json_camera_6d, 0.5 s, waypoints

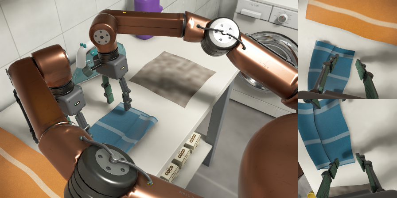R -106 7 980, 9 76 64, -81 -31 49, 65. L -215 113 865, 9 77 64, -81 -31 49, 66. Camera 727, 0 -73 -69
{"right": {"position": [-0.106, 0.007, 0.980], "rotation": [-0.574, 0.563, -0.594, -0.814, -0.313, 0.489], "gripper": 0.065}, "left": {"position": [-0.215, 0.113, 0.865], "rotation": [-0.574, 0.560, -0.598, -0.814, -0.314, 0.488], "gripper": 0.066}}

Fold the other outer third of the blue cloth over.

{"right": {"position": [-0.100, 0.028, 0.995], "rotation": [-0.574, 0.563, -0.594, -0.814, -0.313, 0.490], "gripper": 0.065}, "left": {"position": [-0.208, 0.135, 0.880], "rotation": [-0.579, 0.561, -0.591, -0.811, -0.318, 0.492], "gripper": 0.066}}
